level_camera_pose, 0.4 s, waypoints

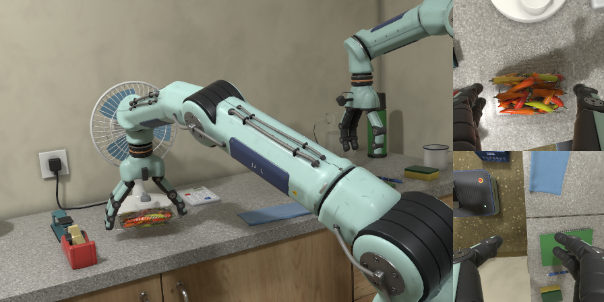R 374 287 1388, 0 100 0, -36 0 93, 99, tips 0 -61 177, 15 60 178, -15 60 178. L -240 401 1240, -6 98 19, 95 0 30, 152, tips 0 98 174, 15 -96 174, -15 -97 175. Camera 457, -1 19 98, 100 7 0
R594572597500600500464500593099t500500500i500500500m500500500 L440600560494598519595500530152t500500500i500500500m500500500

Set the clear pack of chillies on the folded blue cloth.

L441599561494598519595500530152t500491504i500505503m500509504
